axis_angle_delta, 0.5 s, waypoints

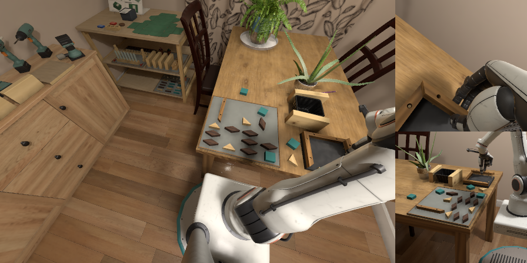R 440 -477 60, 1 -1 -100, 3 -100 1, 15, tips 21 48 177, 33 85 178, 9 84 178, -14 61 79, -31 60 72. Base. Camera 7 173 669, 50 14 -85, 27 -96 0

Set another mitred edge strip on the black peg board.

position: -0.1 0.1 -0.1; rotation: -0.04 -0.49 0.87 0.1; gripper: 0.1; thumb: 0.2 2.5 -0.9; index: -0.2 -1.2 -0.4; middle: -0.1 -1.3 -0.6; ring: 0.0 0.0 0.0; little: 0.1 0.0 0.0
base: 0.0 0.0 0.0
